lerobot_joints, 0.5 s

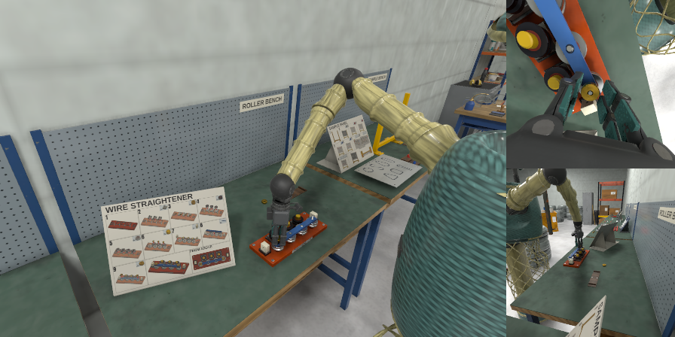R joints 115 38 40 126 -93 -52 -128, 571 -165 86, 0 -1 -100, -46 89 -1, 36. Torso joints 774. Base. Camera 290 603 808, 41 -79 -46, -88 -47 2
{"j1.pos": 115.3, "j2.pos": 38.2, "j3.pos": 39.9, "j4.pos": 125.5, "j5.pos": -92.5, "j6.pos": -52.0, "j7.pos": -127.6, "grip.pos": 33, "t1.pos": 774.4, "forward.pos": 0.0, "left.pos": 0.0, "turn_left.pos": 0.0}

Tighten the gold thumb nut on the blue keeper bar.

{"j1.pos": 115.3, "j2.pos": 38.1, "j3.pos": 39.8, "j4.pos": 125.4, "j5.pos": -92.2, "j6.pos": -51.8, "j7.pos": -145.2, "grip.pos": 17, "t1.pos": 774.5, "forward.pos": 0.0, "left.pos": 0.1, "turn_left.pos": 0.0}
